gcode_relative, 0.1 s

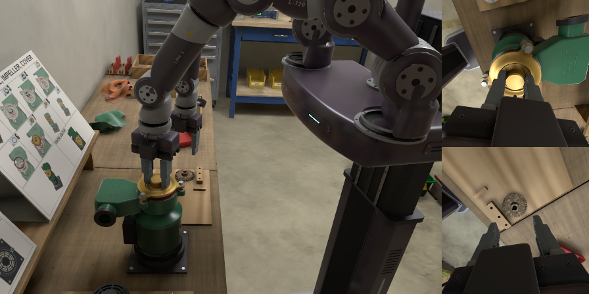R 371 -318 114, 0 0 -100, 83 -56 0, 60. L 484 4 227, -1 0 -100, 86 -52 -1, 33. Base. Camera 531 716 732, -23 -83 -50, -97 23 6

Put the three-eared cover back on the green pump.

T2 G91 G1 X-0.2 Y0.1 Z-1.0 A0.0 B0.0 C0.0 S23.0
